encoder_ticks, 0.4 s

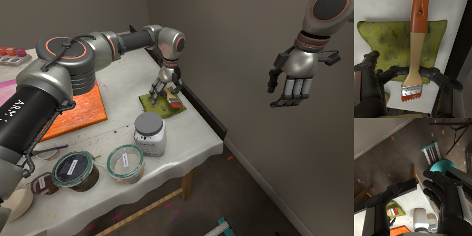R joints 119 55 -109 101 -73 92 37, 499 -297 203, 0 0 -100, -99 -10 0, 44, tips 0 -32 145, 23 30 146, 0 30 146, -23 30 146. L joints 95 2 -112 40 -73 86 -29, 678 48 48, -5 10 -99, 43 -90 -11, 16, tips 0 20 130, 23 -78 145, 0 -14 129, -23 -77 146. Torso joints 648. Base. Camera 128 1 515, 66 1 -75, 1 -100 0
3405,2672,807,3193,1220,3098,2474,44,0,-32,145,23,30,146,0,30,146,-23,30,146,3131,2070,773,2504,1222,3023,1721,16,0,20,130,23,-78,145,0,-14,129,-23,-77,146,648,0,0,2048

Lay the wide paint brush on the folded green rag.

3405,2672,807,3193,1220,3098,2474,44,0,-32,145,23,30,146,0,30,146,-23,30,146,3099,2066,767,2496,1209,2993,1721,1,0,14,126,23,-78,145,0,-5,124,-23,-77,146,648,0,0,2048
